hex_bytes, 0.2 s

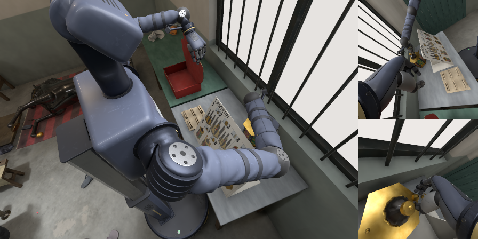R 334 779 460, 0 100 0, 79 0 -62, 25, tips 14 27 124, 24 67 126, 6 67 125, -10 40 65, -22 40 58. L 16 546 789, 4 100 -6, -52 7 85, 7, tips 16 -31 125, 16 -62 126, 7 -44 74, -10 -40 66, -21 -39 60. Base. Camera 1733, -11 79 60, 99 14 0

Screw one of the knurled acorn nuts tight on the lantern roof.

800800800800800756BB8800800800800800800800800800800800800800800800800800800800800800EEF800800800800800800800800800800800800800800800800800800
